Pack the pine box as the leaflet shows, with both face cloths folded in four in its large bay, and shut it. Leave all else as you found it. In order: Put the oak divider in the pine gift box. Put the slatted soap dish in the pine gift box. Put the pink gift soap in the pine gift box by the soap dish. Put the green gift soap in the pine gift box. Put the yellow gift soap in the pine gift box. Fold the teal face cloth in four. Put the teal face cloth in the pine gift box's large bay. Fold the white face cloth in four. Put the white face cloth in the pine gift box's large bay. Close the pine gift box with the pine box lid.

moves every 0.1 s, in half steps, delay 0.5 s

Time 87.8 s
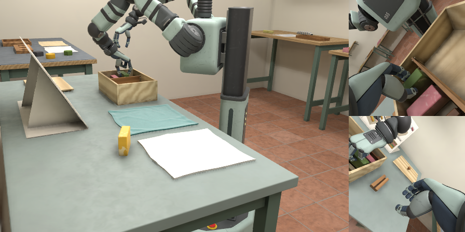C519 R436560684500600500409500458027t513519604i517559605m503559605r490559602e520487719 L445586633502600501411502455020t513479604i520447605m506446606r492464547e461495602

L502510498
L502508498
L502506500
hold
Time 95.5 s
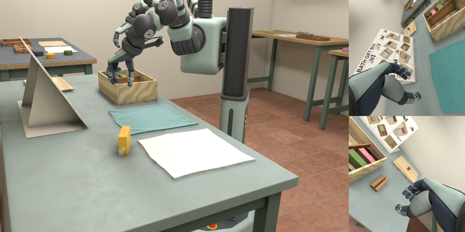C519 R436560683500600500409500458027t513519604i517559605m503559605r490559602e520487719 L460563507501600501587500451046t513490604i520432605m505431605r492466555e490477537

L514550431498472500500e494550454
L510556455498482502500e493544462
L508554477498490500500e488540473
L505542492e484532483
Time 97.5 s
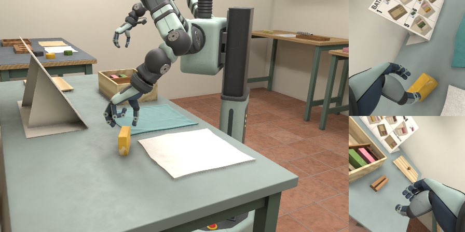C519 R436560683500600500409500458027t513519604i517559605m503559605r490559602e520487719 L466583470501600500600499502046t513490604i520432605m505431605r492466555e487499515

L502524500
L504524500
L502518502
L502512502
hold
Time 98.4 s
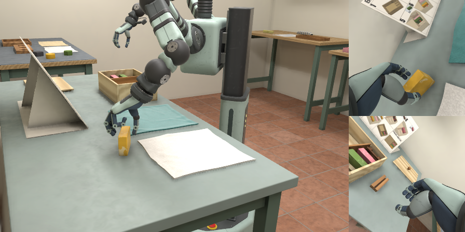C519 R436560683500600500409500458027t513519604i517559605m503559605r490559602e520487719 L466591469501600500600499502046t513490604i520432605m505431605r492466555e487503513

Li500505500m500505500
Lt500496500i500505500m500505500
Lt500496500i500505500m500505500
Li500505500m500505500
Lt500496500i500505500m500505500
Lt500496500i500505500m500505500
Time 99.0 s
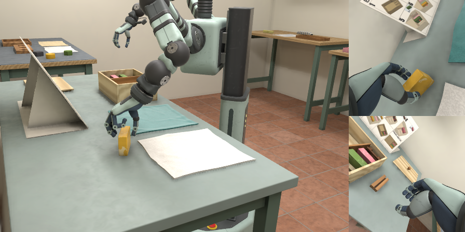C519 R436560683500600500409500458027t513519604i517559605m503559605r490559602e520487719 L466591469501600500600499502042t513488604i520434605m505433605r492466555e487503513

Lt500496500i500505500m500505500
Lt500499500i500505500m500505500
Li499501500m500501500
Lt500491498i499504498m500503498r500500499
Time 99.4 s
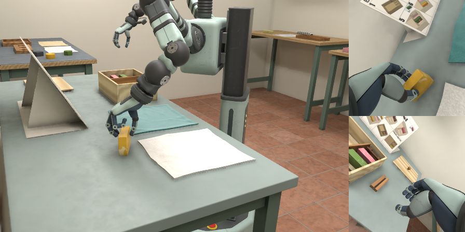C519 R436560683500600500409500458027t513519604i517559605m503559605r490559602e520487719 L466591469501600500600499502029t513482604i520441605m505440605r492466555e487503513

Lt501483495i499507497m500505497r500500497
Lt502479494i499510497m500508497
hold
L502494502m499509497r500500498
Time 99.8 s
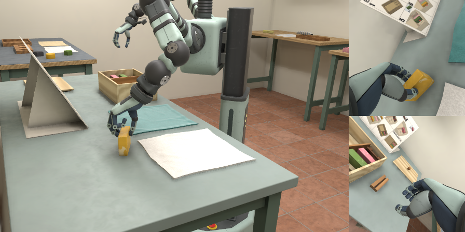C519 R436560683500600500409500458027t513519604i517559605m503559605r490559602e520487719 L466591469501600500600499502023t513480605i521445606m505445605r492466555e487503513

L502488502r500500498
L502476502r500500498
L502460502
L500442504i498510497r500500498
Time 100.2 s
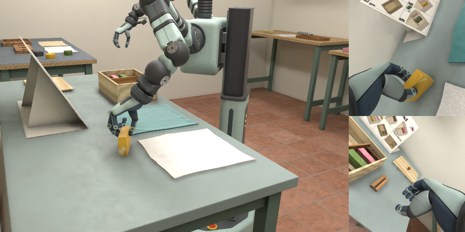C519 R436560683500600500409500458027t513519604i517559605m503559605r490559602e520487719 L466591469501600500600499502020t513478604i520446605m505445605r492466553e487503513

L497430508500504500500
L485426517502510500500
L470426529500516500500r500499498
L459434540500522500500
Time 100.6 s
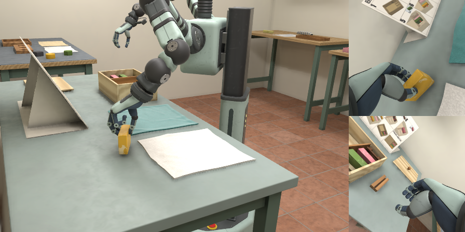C519 R436560683500600500409500458027t513519604i517559605m503559605r490559602e520487719 L466589469501600500600499502020t513478604i521446605m505446605r492466551e487502513

L452444546500524500500e499464532
L454458544500524502500e502470526
L463468537500520502500r499499500
L474478528500516500500
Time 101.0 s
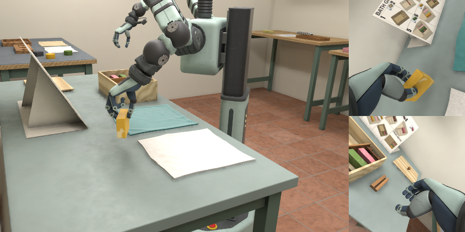C519 R436560683500600500409500458027t513519604i517559605m503559605r490559602e520487719 L465576471501600500600499498020t513478604i520446605m505446605r492466549e487495518

L482486520500510500500
L489492513500506500500e504496504
Le508496499
hold
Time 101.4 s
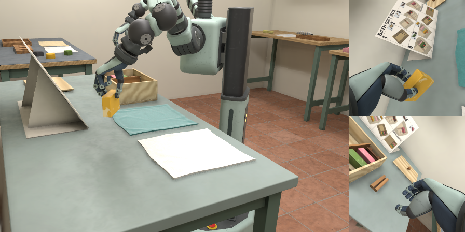C519 R436560683500600500409500458027t513519604i517559605m503559605r490559602e520487719 L455565480501600500598499482020t513478604i520446605m505446605r492465547e486488525

hold
hold
B499497501
B497489505
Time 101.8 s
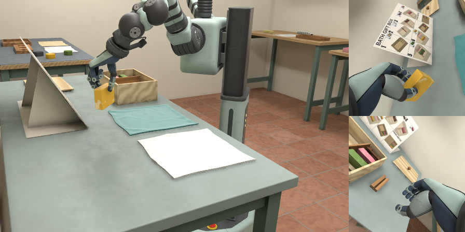C519 R436560683500600500409500458027t513519604i517559605m503559605r490559602e520487719 L451562484501600500597499475020t513478604i520446605m505446605r491464547e485487527

B494477511
B491465516
B488454521
B487445525
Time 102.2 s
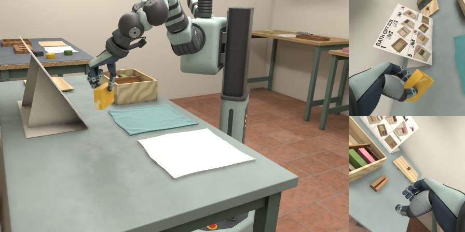C519 R436560683500600500409500458027t513519604i517559605m503559605r490559602e520487719 L450562484501600500597499474020t513478604i520446605m505446605r491464547e486486527

B485439528
B484435529
B484435529
B485437529
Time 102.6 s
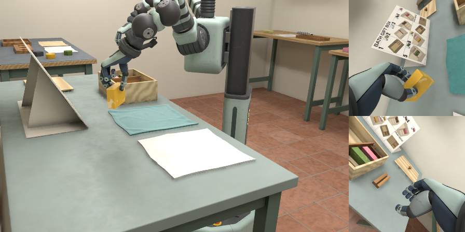C519 R439560688500600500411500454027t513519604i517559605m503559605r490559602e522487726 L461562490501600500597499477020t513478604i520446605m505446605r491464547e493486533

B486441527
B488449524
B490459519
B492469515
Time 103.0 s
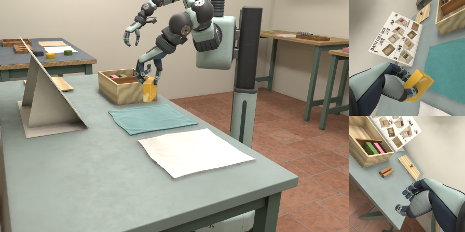C519 R448560703500600500415500447027t513519604i517559605m503559605r490559602e527487745 L485562506501600500599499485020t513478604i520446605m505446605r491464547e513486551

B495481509
hold
hold
hold
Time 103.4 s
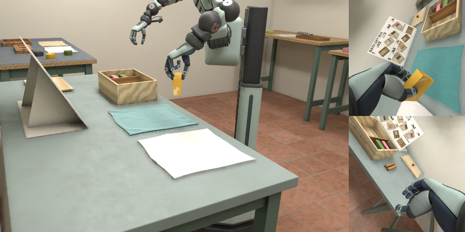C519 R454560715499600500419499442027t513519604i517559605m503559605r490559602e530487764 L505561522501600500600499492020t513478604i520446605m505446605r491464547e531486570

hold
hold
hold
hold
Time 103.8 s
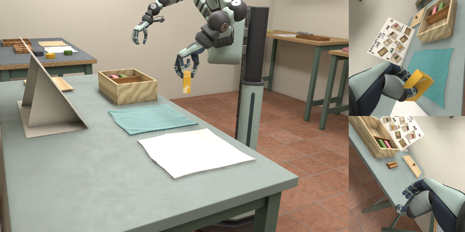C519 R456560720499600500420499439027t513519604i517559605m503559605r490559602e530487772 L512561528501600500600499495020t513478604i520446605m505446605r491464547e538486577

hold
hold
hold
Lt501481494
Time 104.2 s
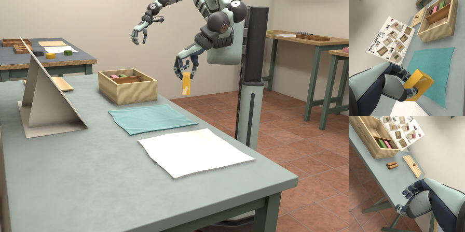C519 R456560719500600500420500439027t513519604i517559605m503559605r490559602e531487772 L512562527501600500600499495020t513478604i520446605m505446605r491464547e538486577

hold
hold
hold
hold
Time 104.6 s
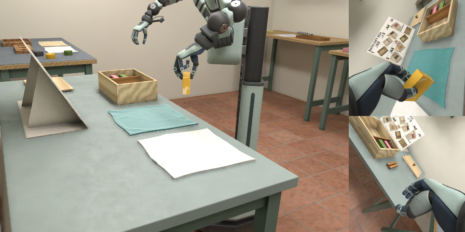C519 R456560719500600500420500439027t513519604i517559605m503559605r490559602e531487772 L512562527501600500600499495020t513478604i520446605m505446605r491464547e538486577

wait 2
Le514492503
Le522490504
L498496502
L492498505
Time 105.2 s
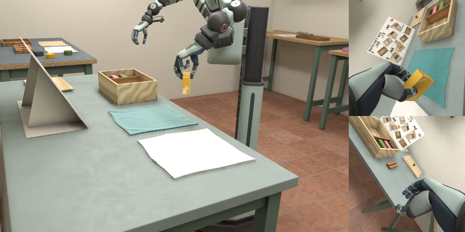C519 R456560719500600500420500439027t513519604i517559605m503559605r490559602e531487772 L512562527501600500600499495020t512478604i520446605m505446605r491464547e538486577

L483500508500498500500
L471500511500494500500
L459500516500494500500
L447500519500492500500
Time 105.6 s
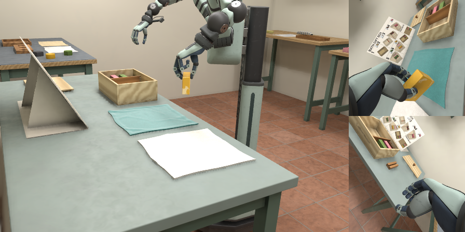C519 R456560719500600500420500439027t513519604i517559605m503559605r490559602e531487772 L512562527501600500600499495020t512478604i520446605m505446605r491464547e540485578

L440502523500492500500e446500525
L434502526498490500500e432506530
L432502528500490498500e437504534
L432502530500490498500
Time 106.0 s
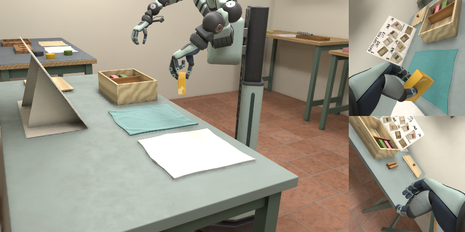C519 R456560719500600500420500439027t513519604i517559605m503559605r490559602e531487772 L507562529501600500600499498020t512478604i520446605m505446605r491464547e538484579

L435500534500490500500
L437500536500490500500
L437500540500490500500
L439500541500490498500
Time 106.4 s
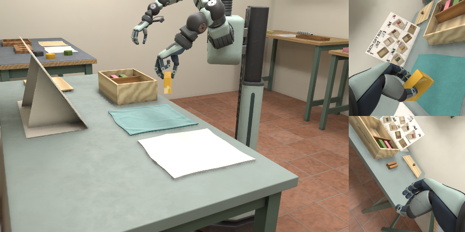C519 R456560719500600500420500439027t513519604i517559605m503559605r490559602e531487772 L494563533501600500600499504020t512478604i520446605m505446605r491464547e528484584

L442500545500490498500
L446500551500490498500
L451498554500490498500e477494556
L455496558500488498500
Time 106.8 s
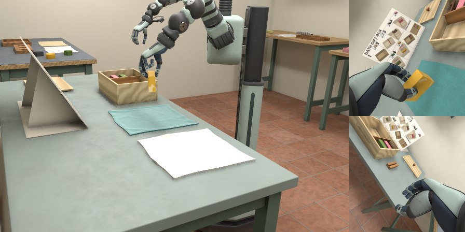C519 R456560719500600500420500439027t513519604i517559605m503559605r490559602e531487772 L481564539502600501599498510020t512478604i520446605m505446605r491464547e519484592

L461496564500488498500
L468498567500490498500
L472498569500490498500
L476498570502488498500
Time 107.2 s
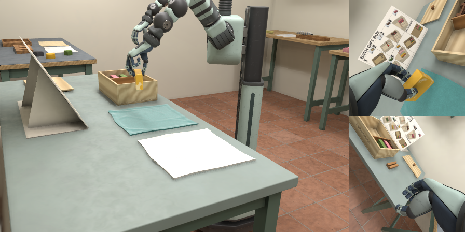C519 R456560719500600500420500439027t513519604i517559605m503559605r490559602e531487772 L467565550504600501598496518020t512478604i520446605m505446605r491464547e512483602

L478498572502488496500
L478498572502488496500
L478496572502490496500
L480496572502490496500
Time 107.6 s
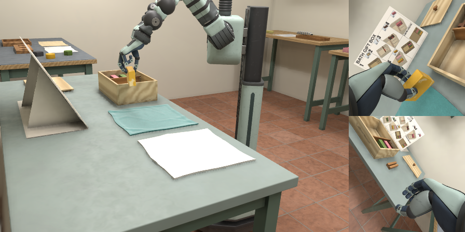C519 R456560719500600500420500439027t513519604i517559605m503559605r490559602e531487772 L459565563506600501596494526020t512478604i520446605m505446605r491464547e508482616

L480496572502490496500
L478498572502490496500
L480498572502492496500e517496539
L480498570502492498500e528486524
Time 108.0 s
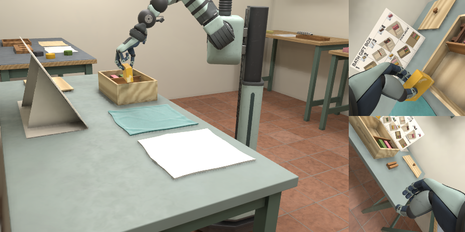C519 R456560719500600500420500439027t513519604i517559605m503559605r490559602e531487772 L454565578508600503594491534020t512478604i520446605m505446605r491464547e507482630

L482496570502494498500e529484516
L484498570502496498500e523488514
L486498571500496500500e523488512
L492500573500496500500e523488510
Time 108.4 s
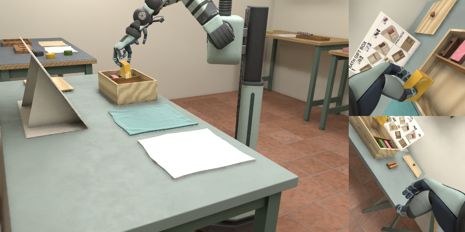C519 R456560719500600500420500439027t513519604i517559605m503559605r490559602e531487772 L449565593511599505591488541020t512478604i520446605m505446605r491464547e508484644

L502502574e525488510
L510504573e525488510
L518506571e525488506
L522506566e524488502
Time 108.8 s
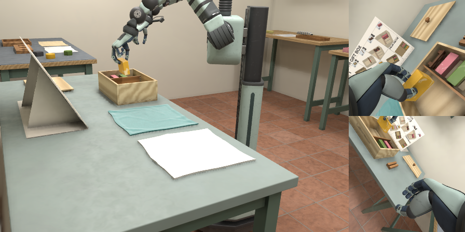C519 R456560719500600500420500439027t513519604i517559605m503559605r490559602e531487772 L446565608513599506589486544020t512478604i520446605m505446605r491464547e514481648

L521504558e520488496
L518502547e514490495
L515502535500498498500e507494493
L512502523e503498494
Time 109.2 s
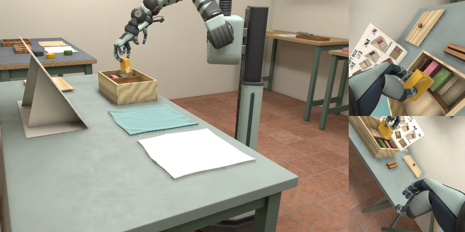C519 R456560719500600500420500439027t513519604i517559605m503559605r490559602e531487772 L446566623513599507588486545020t512478604i520446605m505446605r491464547e520478651

L507500513500500500500e501498494
hold
L502498500
hold
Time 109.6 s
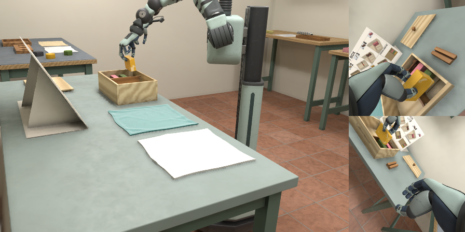C519 R456560719500600500420500439027t513519604i517559605m503559605r490559602e531486772 L450567634513599506588486545020t512478604i520446605m505446605r491464547e525475651

hold
hold
Lt503481494
hold
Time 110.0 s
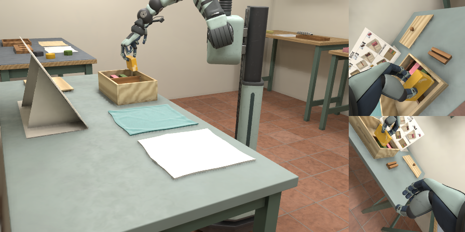C519 R456560719500600500420500439027t513519604i517559605m503559605r490559602e531487772 L451567637513599506588485546020t512478604i520446605m505446605r491464547e526474650

L502498498
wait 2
L504502498
L502506498500498500500e491500491
L502510498e487502485
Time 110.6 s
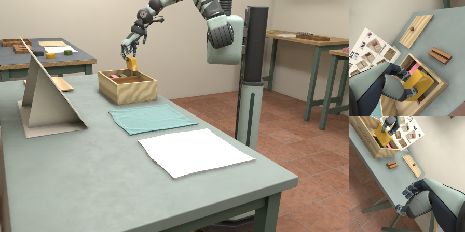C519 R456560719500600500420500439027t513519604i517559605m503559605r490559602e531487772 L451567637513599506588485546020t513478604i520446605m505446605r491464547e526474649

L500514498500498500500e483504485
L502522498e479506484
L502528498e474506480
L504534500e473510486
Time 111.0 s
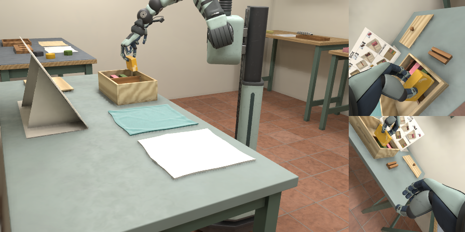C519 R456560719500600500420500439027t513519604i517559605m503559605r490559602e531487772 L451568637513599506588485546020t513478604i520446605m505446605r491464547e526474649

L504534498e472514498
L502534500e474516504
L502530500e474516504
L502526500e480514504
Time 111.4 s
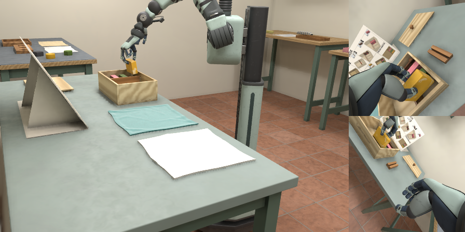C519 R456560719500600500420500439027t513519604i517559605m503559605r490559602e531487772 L451572637513599506587485547020t513478604i520446605m505446605r491464547e523474646

L502518498e484512501
L502512498e488510501
L502508498500498502500e490506501
Le494504501
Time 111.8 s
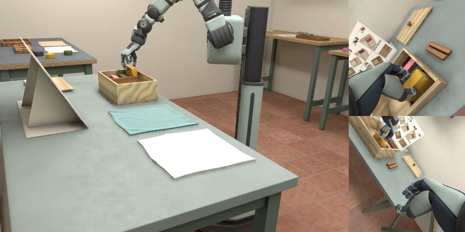C519 R456560719500600500420500439027t513519604i517559605m503559605r490559602e531486772 L451579637514599506587485547020t513478604i520446605m505446605r491464547e518477645

hold
hold
hold
hold
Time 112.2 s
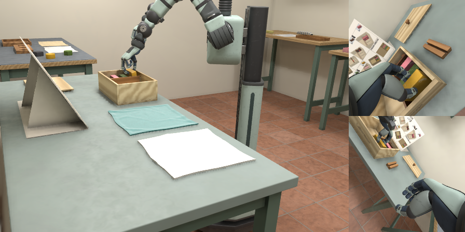C519 R456560719500600500420500439027t513519604i517559605m503559605r490559602e531487772 L451583637513599506587485547020t513478604i520446605m505446605r491464547e515479645

L502500500
L502504500t501482494i498511496
L502508500
L502508500
L502508498
L502506498
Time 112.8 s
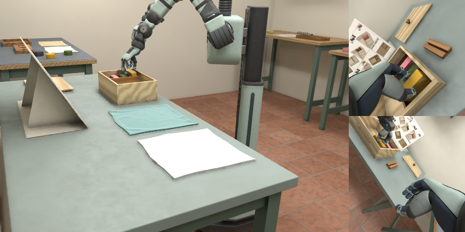C519 R456560719500600500420500439027t513519604i517559605m503559605r490559602e531487772 L451584637513599506587486548020t513478604i520446605m505446605r491464547e515479646

hold
hold
Lt502480494i499509497
hold
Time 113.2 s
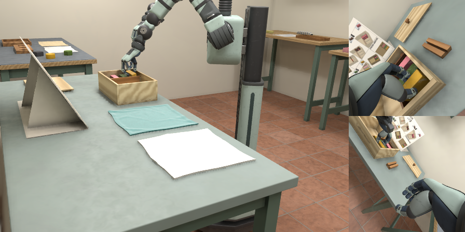C519 R456560719500600500420500439027t513519604i517559605m503559605r490559602e531487772 L451585637513599506587486548020t512478604i519446605m505446605r491464547e514480646

hold
Lt501490498i500505499m500504499
L502500498t500500499i499500500m500501500
Lt500501500i500499500m500499500
hold
Lt500499500i500499500m500498500
Lt500501500i500498500m500497500
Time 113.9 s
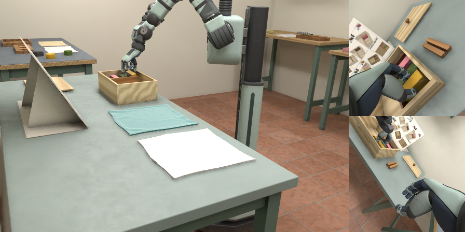C519 R456560719500600500420500439027t513519604i517559605m503559605r490559602e531487772 L451586637512599506587486548020t512479604i520447605m505447605r491464547e513480646

hold
Lm500497501
Lm500497501
Li500499500
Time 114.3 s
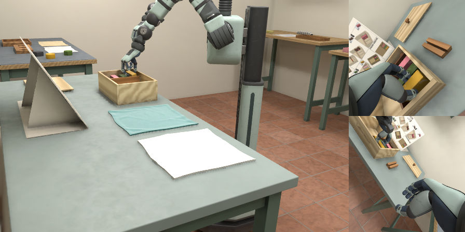C519 R456560719500600500420500439027t513519604i517559605m503559605r490559602e531487772 L451586637512599506587486548023t512481604i520446605m505446604r491464547e513480646

hold
Li500499500m500496501
hold
Lt500502500m500496502
